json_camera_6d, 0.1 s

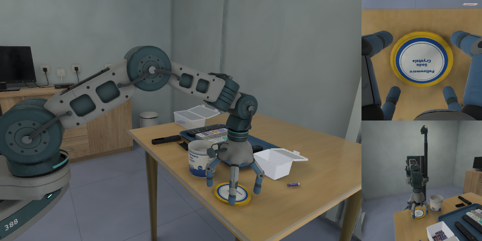R 165 205 722, -2 96 30, 25 -28 93, 124, tips 0 -71 158, 72 0 158, 0 71 157, -72 0 158. Camera 443, 1 -95 -30
{"arm": {"position": [0.165, 0.205, 0.722], "rotation": [-0.969, -0.087, 0.232, 0.247, -0.283, 0.927], "gripper": 0.124, "thumb": [0.000, -0.071, 0.158], "index": [0.072, 0.000, 0.158], "middle": [0.000, 0.071, 0.157], "ring": [-0.072, 0.000, 0.158]}}

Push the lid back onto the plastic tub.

{"arm": {"position": [0.165, 0.209, 0.723], "rotation": [-0.969, -0.086, 0.233, 0.247, -0.284, 0.926], "gripper": 0.124, "thumb": [0.000, -0.072, 0.158], "index": [0.072, 0.000, 0.158], "middle": [0.000, 0.072, 0.157], "ring": [-0.072, 0.000, 0.158]}}
